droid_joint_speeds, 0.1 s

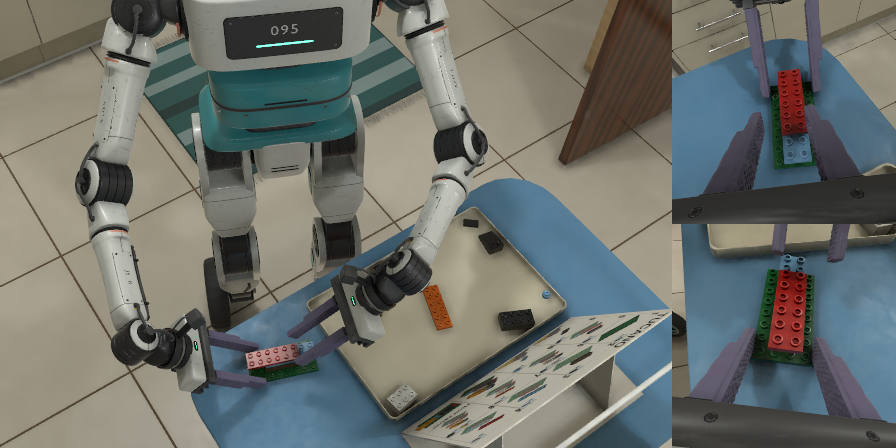R joints 45 22 -35 48 -94 81 -92, 549 -125 17, -5 73 -68, 100 7 0, 62. L joints 46 16 -48 68 -100 64 -58, 552 -39 73, 7 -73 -67, -100 -10 0, 45. Torso joints 399. Base. Camera 1241 -133 1462, -56 12 -82, 18 98 3

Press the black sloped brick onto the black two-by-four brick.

[0.00, 0.00, 0.00, -0.01, 0.00, 0.00, -0.01, 0.59, -0.28, 0.30, 0.22, 0.59, -0.47, -0.25, 0.81, 0.68, 0.004, 0.000, 0.000, 0.00]
